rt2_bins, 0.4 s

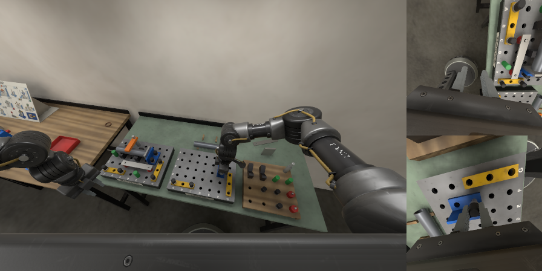R 447 -103 110, 0 0 -100, -98 19 0, 22. L 310 449 227, 0 0 -100, 91 -42 0, 32. Base. Head 0 51. Camera 126 0 811, 63 0 -78, 0 -100 0

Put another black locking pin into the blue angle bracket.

0 128 128 121 128 128 128 233 128 128 128 128 128 128 181 128 128 128 128 128
